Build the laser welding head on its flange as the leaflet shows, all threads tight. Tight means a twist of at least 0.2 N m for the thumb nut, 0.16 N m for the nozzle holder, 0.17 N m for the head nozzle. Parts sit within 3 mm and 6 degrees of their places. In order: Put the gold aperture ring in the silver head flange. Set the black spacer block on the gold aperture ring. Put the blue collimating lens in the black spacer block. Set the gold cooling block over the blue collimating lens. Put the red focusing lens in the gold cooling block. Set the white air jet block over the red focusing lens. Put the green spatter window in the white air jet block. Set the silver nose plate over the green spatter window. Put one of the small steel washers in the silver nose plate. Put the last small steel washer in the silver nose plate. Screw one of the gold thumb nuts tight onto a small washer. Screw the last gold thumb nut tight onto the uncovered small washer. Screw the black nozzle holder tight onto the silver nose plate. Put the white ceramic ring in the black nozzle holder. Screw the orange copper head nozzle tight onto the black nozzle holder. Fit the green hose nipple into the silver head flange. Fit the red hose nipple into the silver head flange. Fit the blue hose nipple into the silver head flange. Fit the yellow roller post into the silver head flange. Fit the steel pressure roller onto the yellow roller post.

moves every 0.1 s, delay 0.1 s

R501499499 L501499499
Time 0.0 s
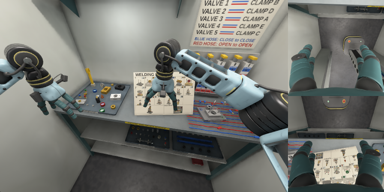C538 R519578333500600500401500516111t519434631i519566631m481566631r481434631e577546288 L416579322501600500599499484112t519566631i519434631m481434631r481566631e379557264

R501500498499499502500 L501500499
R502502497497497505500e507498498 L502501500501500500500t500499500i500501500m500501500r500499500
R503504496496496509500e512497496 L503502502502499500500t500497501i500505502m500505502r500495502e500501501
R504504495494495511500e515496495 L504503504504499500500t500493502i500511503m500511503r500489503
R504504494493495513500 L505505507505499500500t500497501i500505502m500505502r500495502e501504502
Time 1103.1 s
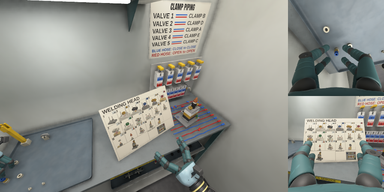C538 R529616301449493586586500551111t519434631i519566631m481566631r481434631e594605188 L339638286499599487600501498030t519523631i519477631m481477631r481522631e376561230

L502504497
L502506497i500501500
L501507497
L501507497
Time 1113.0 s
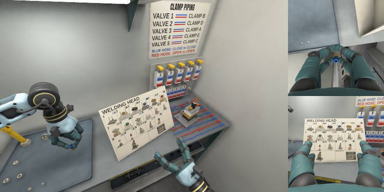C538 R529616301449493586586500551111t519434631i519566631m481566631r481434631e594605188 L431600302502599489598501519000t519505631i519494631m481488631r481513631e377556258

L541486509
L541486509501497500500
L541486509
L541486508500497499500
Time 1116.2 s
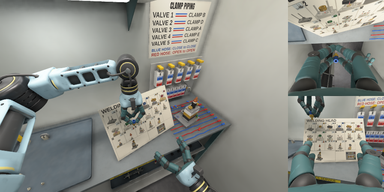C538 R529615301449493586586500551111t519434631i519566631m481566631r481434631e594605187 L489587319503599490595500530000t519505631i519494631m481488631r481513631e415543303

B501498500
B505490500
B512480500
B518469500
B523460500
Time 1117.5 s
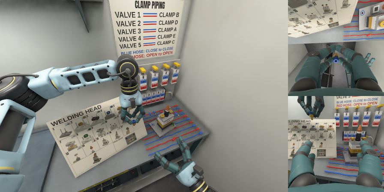C538 R529615301449493586586500551111t519434631i519566631m481566631r481434631e593605187 L489587319502599490595501531000t519505631i519494631m481488631r481513631e414543302

B519466500
B513476500
B507487500
hold
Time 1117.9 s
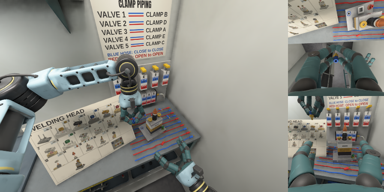C538 R528615300449493586586500551111t519434631i519566631m481566631r481434631e592605187 L488586319502599490595501531000t519505631i519494631m481488631r481513631e413543302

hold
hold
hold
hold
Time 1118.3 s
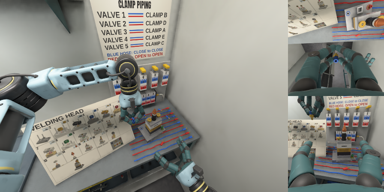C538 R529615301449493586586500551111t519434631i519566631m481566631r481434631e594605188 L489586319503599490595500531000t519505631i519494631m481488631r481513631e416543303

hold
hold
hold
hold
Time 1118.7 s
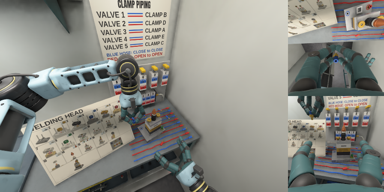C538 R529615301449493586586500551111t519434631i519566631m481566631r481434631e594605187 L489587319503599490595500531000t519505631i519494631m481488631r481513631e415543303

hold
hold
L501500501
L501500503500499500500
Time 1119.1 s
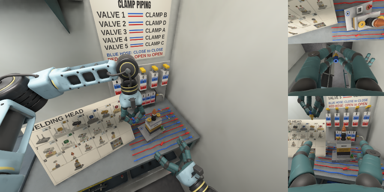C538 R529615301449493586586500551111t519434631i519566631m481566631r481434631e594605187 L489587319503599490595500531000t519505631i519494631m481488631r481513631e415543303

L502500507
L503501510500498500500
L504502514501497500500
L505502517501497500500
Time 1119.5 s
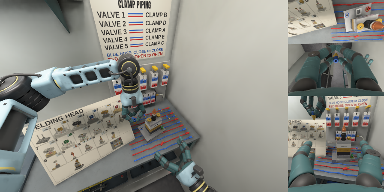C538 R529615301449493586586500551111t519434631i519566631m481566631r481434631e594605187 L490587322503599490595501532000t519505631i519494631m481488631r481513631e417543303

L505502521501496499500
L506502524501496499500
L507504526501495499500
L507505526501495500500
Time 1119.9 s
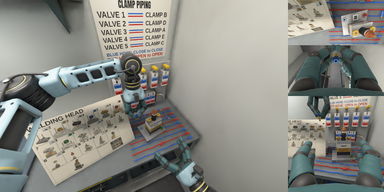C538 R529615301449493586586500551111t519434631i519566631m481566631r481434631e594605187 L492588331504600491593500537000t519505631i519494631m481488631r481513631e421544305

L506506526501496500500
L505507525501496500500
L504509525
L503512525501498499500
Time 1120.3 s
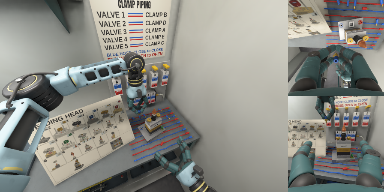C538 R529615301449493586586500551111t519434631i519566631m481566631r481434631e593605187 L494591339504600491591500541000t519505631i519494631m481488631r481513631e425545307

L501514524
L500516523
L499517522
L499518520
